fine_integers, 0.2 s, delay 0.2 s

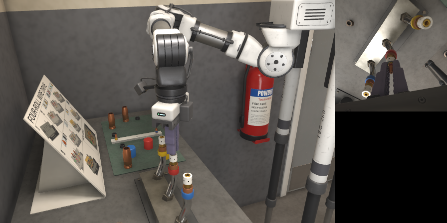R 558 321 178, 0 0 -100, -33 -94 0, 8. Base. Camera 534 868 494, 5 -92 -38, -100 -5 -3
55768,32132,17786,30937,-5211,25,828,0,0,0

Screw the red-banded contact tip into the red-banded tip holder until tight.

55679,32168,17987,30948,-5181,9,2025,0,3,-1
